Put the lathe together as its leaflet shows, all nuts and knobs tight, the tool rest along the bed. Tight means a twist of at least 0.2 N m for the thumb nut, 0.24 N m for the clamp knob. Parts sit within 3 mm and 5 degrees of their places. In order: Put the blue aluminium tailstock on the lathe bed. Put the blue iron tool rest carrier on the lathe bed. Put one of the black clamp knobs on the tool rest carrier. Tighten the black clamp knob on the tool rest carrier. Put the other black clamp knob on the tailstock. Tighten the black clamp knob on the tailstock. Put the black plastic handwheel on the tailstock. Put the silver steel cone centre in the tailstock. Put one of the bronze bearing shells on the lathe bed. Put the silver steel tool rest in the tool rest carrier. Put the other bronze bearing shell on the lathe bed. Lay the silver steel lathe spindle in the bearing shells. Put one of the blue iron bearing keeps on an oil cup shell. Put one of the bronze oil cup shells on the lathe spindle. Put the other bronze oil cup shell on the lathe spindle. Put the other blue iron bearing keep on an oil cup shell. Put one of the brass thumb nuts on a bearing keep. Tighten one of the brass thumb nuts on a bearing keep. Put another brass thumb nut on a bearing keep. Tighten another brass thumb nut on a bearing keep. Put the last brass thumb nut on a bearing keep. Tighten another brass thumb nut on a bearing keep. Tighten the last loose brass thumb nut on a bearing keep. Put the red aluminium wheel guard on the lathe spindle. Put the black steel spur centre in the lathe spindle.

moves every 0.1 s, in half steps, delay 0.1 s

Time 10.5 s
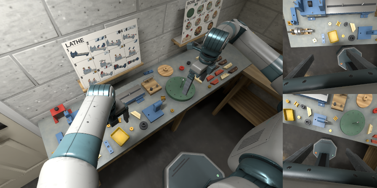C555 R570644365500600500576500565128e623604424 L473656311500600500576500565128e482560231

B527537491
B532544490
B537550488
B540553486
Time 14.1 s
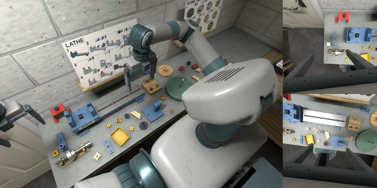C555 R504644369500600500582500557128e564604422 L383649303494600503569502572128e406562221

L469500429502484501500
L472504431501484498500e510534443
L475510434503486497500
L479514435503486497500
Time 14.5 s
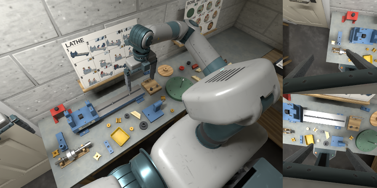C555 R504644368500600500582500557128e564604422 L378650291494600504563500578128e408568209

L484520439503488497500
L490524444504488495500
L494530452502490494500e501556459
L497534461504492493500e499562465
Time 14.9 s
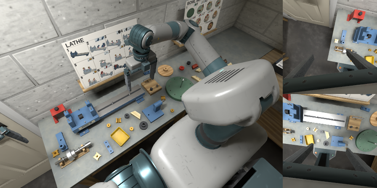C555 R504644368500600500582500557128e564604422 L375654281496600507557497582128e410576199

L502540467504494493500e495568472
L505542475504494493500e494572476
L510544485502496491500e490576484
L512544495502500491500e485580493
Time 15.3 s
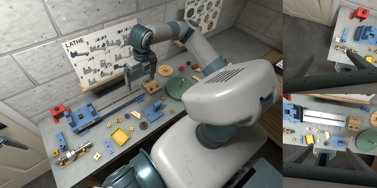C555 R504644368500600500582500557128e564604422 L374660276500600509553492584128e410587193

L515544505502502491500e482582500
L515544513502504491500e481582507
L519542521502506491500e479582516
L519540527501508493500
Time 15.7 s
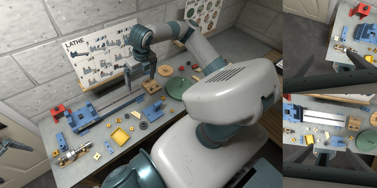C555 R504644368500600500582500557128e564604422 L376668277506599511553488584128e408598192

L520534535502510494500
L520530541501510496500e474568536
L519526545501512496500
Re498500499 L519522548500512497500e472556547
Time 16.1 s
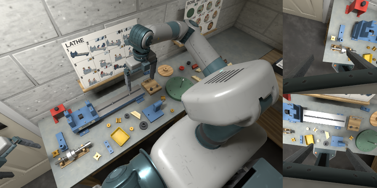C555 R504644369500600500582500557128e564604422 L379674283510599511557485580128e404609196

L519518551498514499500e471546552
L520512554499514502500
L520508559499516502500e471530562
L519502561497518503500
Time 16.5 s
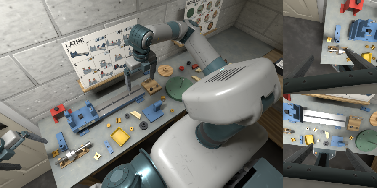C555 R504644368500600500582500557128e564604422 L381677291512599510563485576128e401617202

L516498556497516503500e475516560
L514494551496516505500
L512492547498514506500e479504558
L512488544496514507500
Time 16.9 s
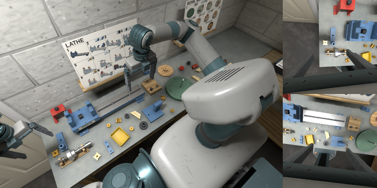C555 R504644369500600500582500557128e564604422 L383677300511599507570487570128e397620212

L512486542496512507500e482496555
L510484540496512507500
L507484538496512507500e485490548
L507482535496510507500
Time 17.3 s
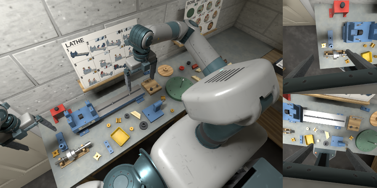C555 R504644369500600500582500557128e564604422 L385676308507600504575492565128e394620220

L505482531496510507500e489486541
L506484526496508507500
L505484522498508506500
L504486520498506506500e492490530
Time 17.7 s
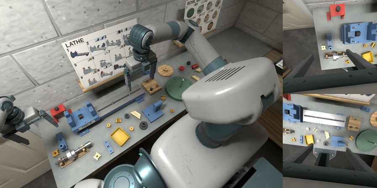C555 R504644369500600500582500557128e564604422 L385673313504600502579496561128e392619227

L503486515498506506500
L502486513
L503488508
L505492507499502502500
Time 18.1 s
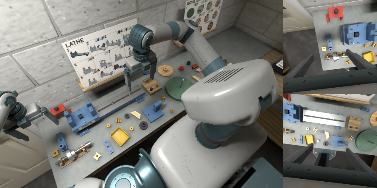C555 R504644369500600500582500557128e563604422 L385671315501600500581499558128e391617231

hold
hold
hold
hold
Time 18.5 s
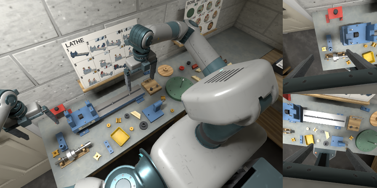C555 R504644369500600500582500557128e563604422 L385671316501600500582500558128e391617232

hold
hold
L504496498
L507494498
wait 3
R508504499500508500500e509492502
R513510500500516500495e519486506
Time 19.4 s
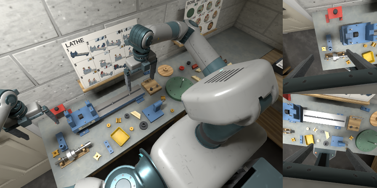C555 R504644369500600500582500557128e563604422 L386670316500600500582500558128e391617232

R519518503500526500500e532474506
R526524504500536500493e542466507
R527528505500542500500e546464508
R529528503500544500496e544462507
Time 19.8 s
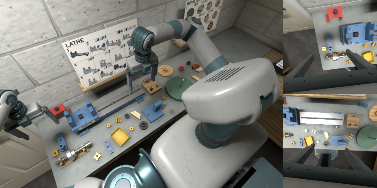C555 R506647369500600500589500546119e568600423 L386671316501600500582500558128e391617232

R529530503499544502500
R529532503499544502497
R529530503500544500500
R530532505500544500496 L503498500
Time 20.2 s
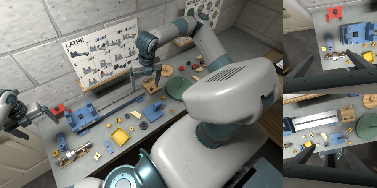C555 R510652370500600500597500522112e574596424 L386670316501600500582500558128e391616232

R531532503500544500500e527510505
R530532502500544500497
R530530502500544500500
R529530503500544500496
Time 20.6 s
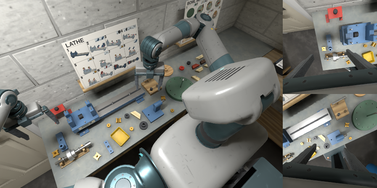C555 R514658370500600500600500497105e579598425 L386671316501600500582500558128e391616232

R529532503500544500500
R529532503500544500497
R530530502500544500500
R530530502500544500496
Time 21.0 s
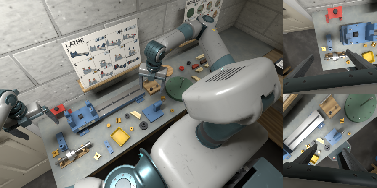C555 R519663371500600500596500472098e583601426 L386671316501600500582500558128e391616232

R527530502500546500500
R527532502500544500497
R526532504502544501500e529516503
R526538504502544501491 Le499500504
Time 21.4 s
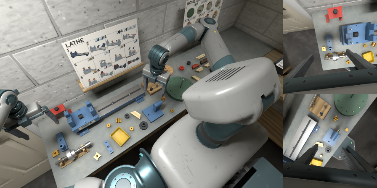C555 R523668372500600500586500448091e587604426 L386671316501600500582500558128e391616232

R527554505500544500500
R526568504500540500491
R527584505500536500500
R523588504500530500497
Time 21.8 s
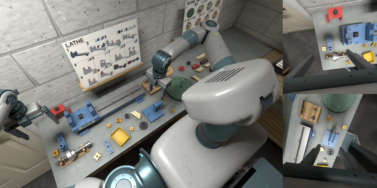C555 R526676372500600500570500429073e592608427 L386671316501600500582500558128e391616232

R516576503500524500500
R511556502500516500500
R507530501
R506514500
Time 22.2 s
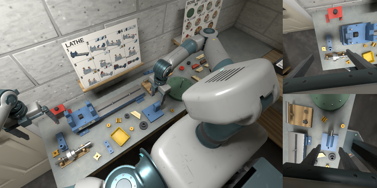C555 R529689373501600500559499419070e594618427 L386671316501600500582500558128e391616232

hold
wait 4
R504498498
R506496500
hold
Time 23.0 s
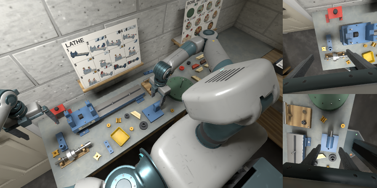C555 R530691373501600500558500418070e595620427 L386671316501600500582500558128e391616232

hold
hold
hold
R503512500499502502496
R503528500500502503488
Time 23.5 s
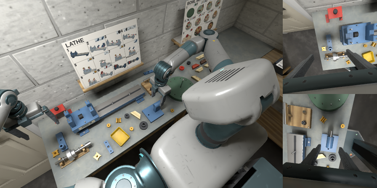C555 R530691373501600500558500418070e596619427 L386671316501600500582500558128e391616232

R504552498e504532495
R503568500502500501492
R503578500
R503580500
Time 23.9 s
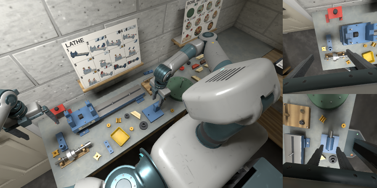C555 R530698373500600500557500418050e596624426 L386670316501600500582500558128e391616232

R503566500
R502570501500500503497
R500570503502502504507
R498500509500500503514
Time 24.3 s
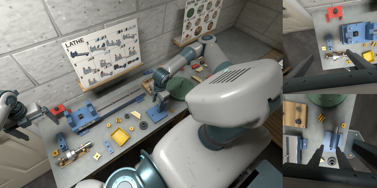C555 R530702372503600498558496418048e596627426 L386670315500600500582500558128e391615232

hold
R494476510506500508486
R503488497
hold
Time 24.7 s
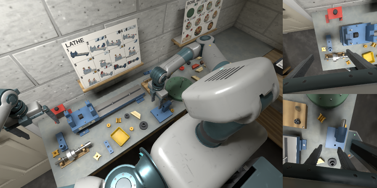C555 R530704374505600496558494418050e595628426 L385671317501600499582500558128e391616232

R505490497503500505504
R504484501
R510476503499500502511
R519466503
